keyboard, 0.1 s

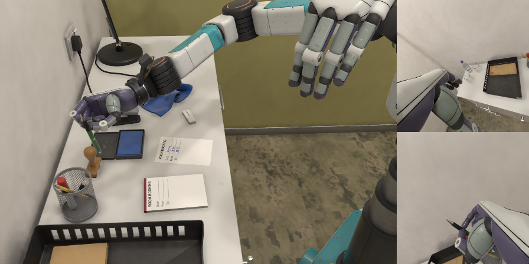R -231 510 630, -22 22 -95, -97 4 23, 0, tips 18 37 104, 19 55 104, 7 33 73, -8 29 66, -17 31 58. L 154 242 430, 0 100 0, 68 0 73, 93, tips 15 10 122, 21 -103 119, 4 -105 123, -13 -106 119, -28 -102 98. Camera 724, 0 63 78, 100 0 0

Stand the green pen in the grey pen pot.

R> a6 r2 s1 k3 e1
